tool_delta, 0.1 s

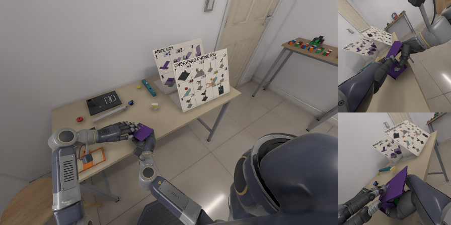R -156 561 340, -71 31 63, 66 0 75, 60, tips 15 13 124, 24 88 125, 7 88 125, -10 41 60, -21 40 54. L -236 562 295, 15 98 12, -76 19 -62, 29, tips 55 -104 74, 27 -144 97, 4 -153 102, -18 -145 97, -40 -123 85. Base. Camera 603, 0 75 66, 100 0 0

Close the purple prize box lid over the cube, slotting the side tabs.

R500500500500500500485t500502500i500497500m500498500r500500501l500500500 L500500498498500500497t500500500i501507507m500500500r500501500l500501501 B500500500
